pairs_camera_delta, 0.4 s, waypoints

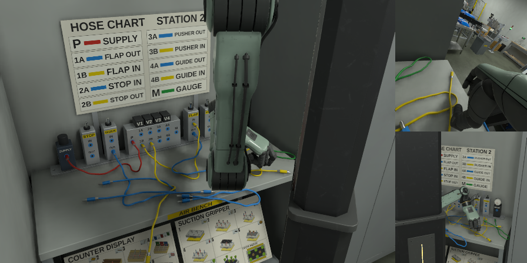R 211 118 1257, 5 81 59, 92 20 -35, 31, tips 21 22 131, 22 91 132, 8 52 89, -13 48 80. Base. Camera 733, 0 -89 -46

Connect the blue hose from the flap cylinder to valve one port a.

position x=-55 y=-22 z=+45 rotation rx=+13.1 ry=+14.7 rz=+8.5 grip=-18 thumb thumb_x=+1 thumb_y=+10 thumb_z=-2 index index_x=+2 index_y=-16 index_z=-2 middle middle_x=+0 middle_y=+0 middle_z=+0 ring ring_x=+0 ring_y=+0 ring_z=+0 | base forward=+0 left=+0 turn_left=+0.0
